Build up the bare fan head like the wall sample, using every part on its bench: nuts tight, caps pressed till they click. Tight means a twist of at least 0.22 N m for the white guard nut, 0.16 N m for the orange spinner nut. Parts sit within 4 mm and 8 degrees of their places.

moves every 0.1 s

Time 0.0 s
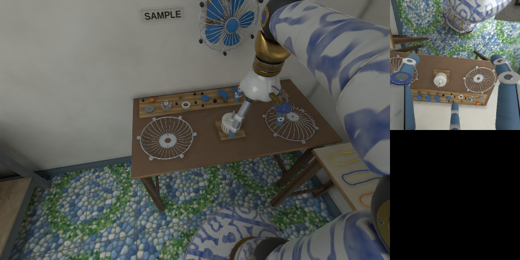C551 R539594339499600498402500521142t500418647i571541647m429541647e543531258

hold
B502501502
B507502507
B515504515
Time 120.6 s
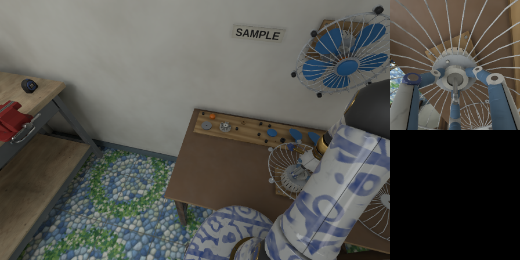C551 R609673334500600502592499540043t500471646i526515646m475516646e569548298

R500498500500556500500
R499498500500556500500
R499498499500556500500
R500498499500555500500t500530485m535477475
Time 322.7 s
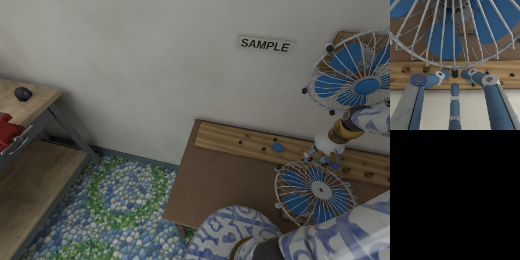C551 R618657344502600508429496570025t500479647i518511646m483510646e591548275

Rt500505500i496497500
Rt500505500i496498500m504498500
R500501499t500505500i496498500m504498500
R500504499t500505500i496498500m504498500
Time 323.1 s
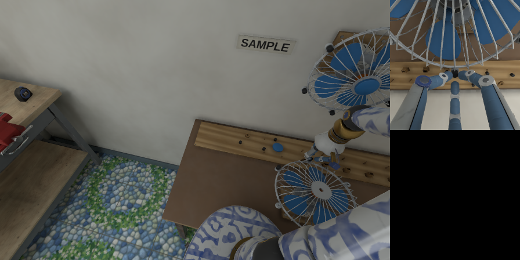C551 R618657343502600508429496570013t500487647i513508646m488507646e591548275

R500506500t500505500i496498500m504498500
R500506501t500505500i496498500m504498500
R500506500t500505500i496498500m504497500
R500506500t500505500i496497500m500499500
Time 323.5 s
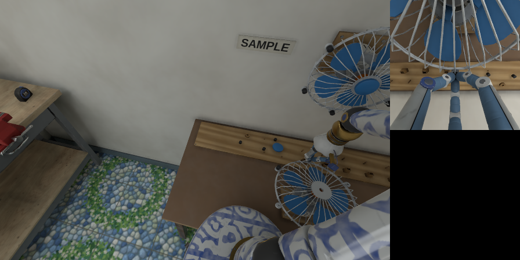C551 R618659344502600508429496570004t500492647i509506647m491505647e592549276

R499507500t500506497i493496496m507495496
hold
Rt500507496i492495495m510494495
R500506500t500508496i492494496m511494495
Rt500509496i491494495m512493494
R500500500t500507497i493495496m509495495
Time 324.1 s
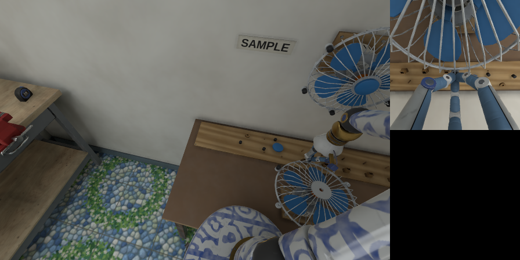C551 R618659344502600509429495570001t500493647i507505646m491505647e592549276

R500490499t500497499i501500499m501500498
R500479499t500486500i510505500m491505499
R500470499t500483500i514507501m487507500
R500472500t500486501e493492490
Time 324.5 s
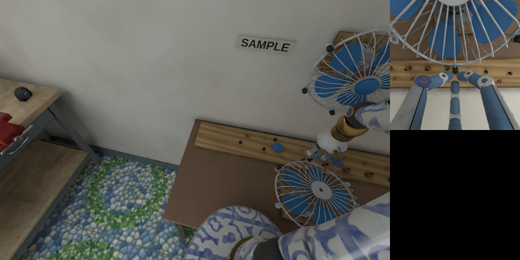C551 R618652343502600509429496570016t500483646i514508646m486508646e589546274

R501480500
R501489499
R500495500t500499500
hold
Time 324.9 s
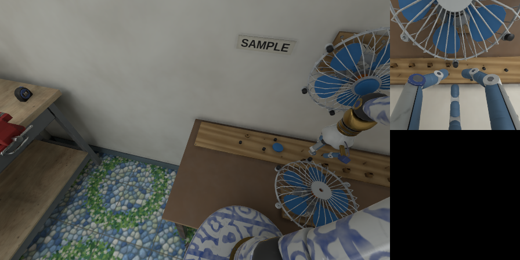C551 R618646343502600508429496570031t500476647i520512647m480512646e587545272

hold
hold
B497499500
B487495498
B473490496
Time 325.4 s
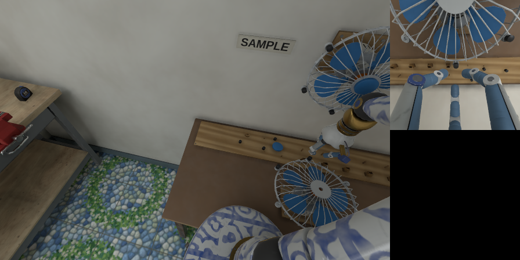C551 R618646343502600508429496570031t500476647i521512647m480512646e587545271

B463486495
B460485495
B463486495
B470489496
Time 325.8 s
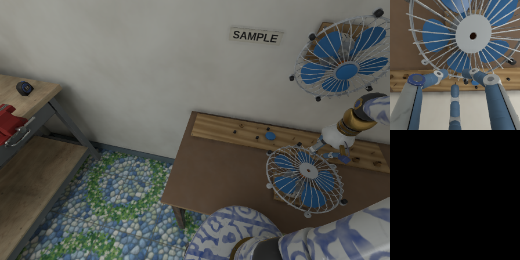C551 R618646343502600508429496570031t500476647i521512647m480512646e587545272

B483494498
hold
hold
hold
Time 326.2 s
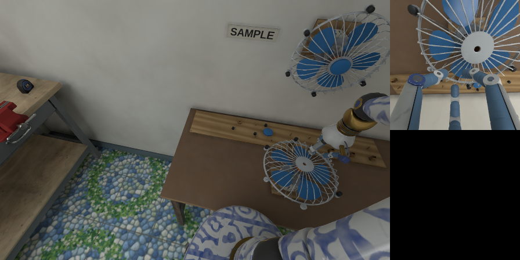C551 R618646343502600508429496570031t500476647i521512647m480512646e587545271

hold
hold
R499500502500502500500
R491501512500510501500
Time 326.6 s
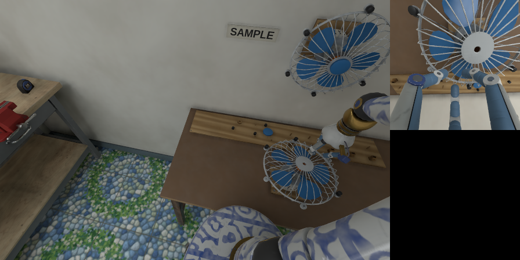C551 R618646343502600508430495571031t500476647i521512647m480512646e587545272

R482502525501519502500
R473502539501529503500
R467502549501537503500
R465503551501540503500
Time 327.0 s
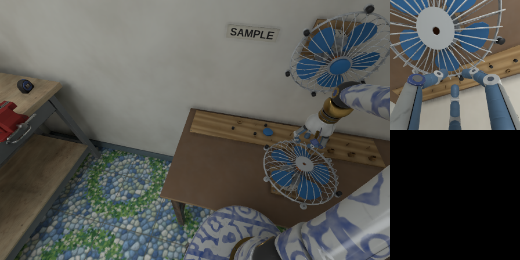C551 R607647359502600508463493593031t500476647i521512647m480512646e584547284

R465506548502540504500
R464516543503541504500
R465527539502542503500
R469537535501542503500
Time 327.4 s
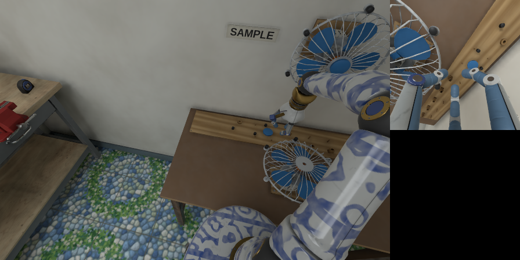C551 R594652376501600509516491598031t500476647i521512647m480512646e578554301

R475543532500542503500
R483548530498543503500e490538542
R491550530496543502500e492547543
R498548529494542501500
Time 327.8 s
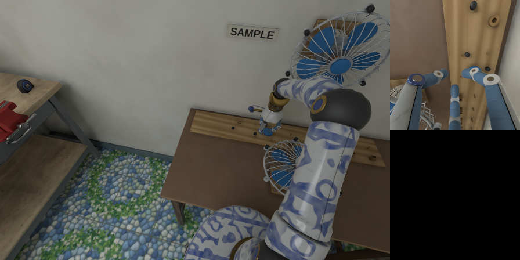C551 R585670390502600505571495570031t500476647i521512647m480512646e573570320

R500543527494538500500
R500533521496528499500
R499522514498518499500
R499511506500510499500
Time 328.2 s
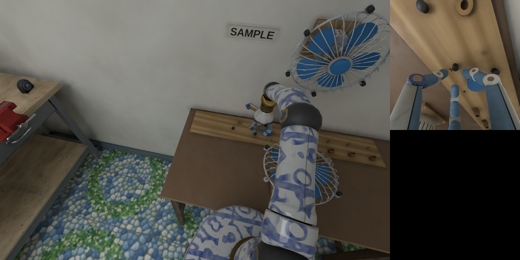C551 R584687401502600495596500526031t500476647i521512647m480512646e569591332

hold
R501500500501500500500
hold
hold
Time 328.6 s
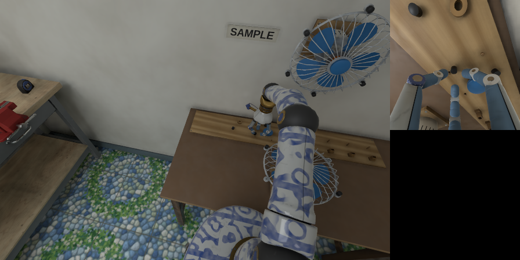C551 R584688402502600495597499523031t500476647i521512647m480512646e569591332

R500502498
R500504498
R500507499
R500508500
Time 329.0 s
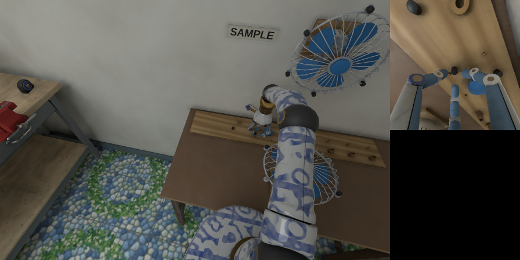C551 R584690401502600495597499523031t500476647i521512647m480512646e569592332

R500507500
R500505500
R500503500
hold
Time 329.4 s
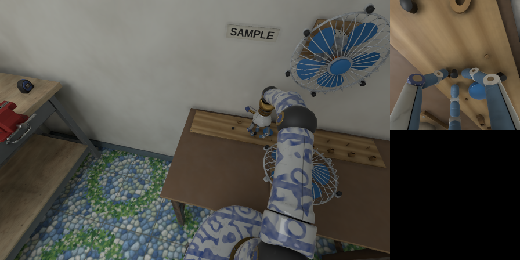C551 R584693401502600495597499523031t500476647i521512647m480512646e569593333

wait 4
R500500499
hold
hold
hold
Rt500505500i496498500m504498500
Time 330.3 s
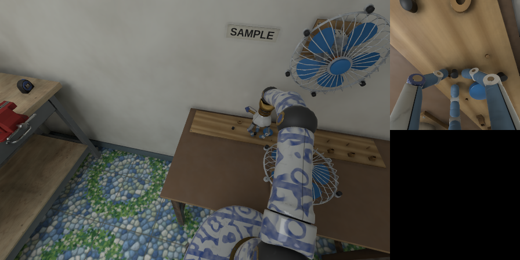C551 R584693401502600495597499523031t500476647i521512647m480512646e569593333

hold
Rt500505500i496498500m504498500
Rt500505500i495497500m504498500
Rt500505500m504498500
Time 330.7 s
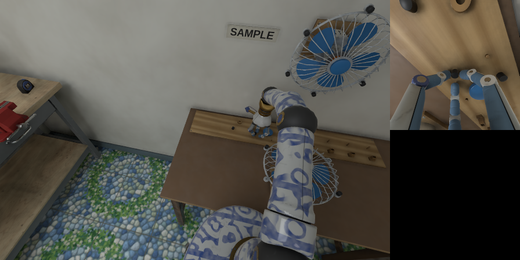C551 R584693401502600495597499523020t500483647i516509647m484509647e569593333

Ri496497500m504498500
Rt500503498i496498498m503498498
R500500499t500504498i494496497m504497498
hold
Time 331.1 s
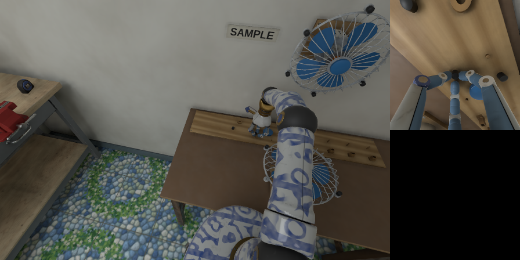C551 R584693401502600495597499524013t500485646i513509646m489506645e569593333

Rt500505498m504498498
Ri496495498m503499499
hold
hold
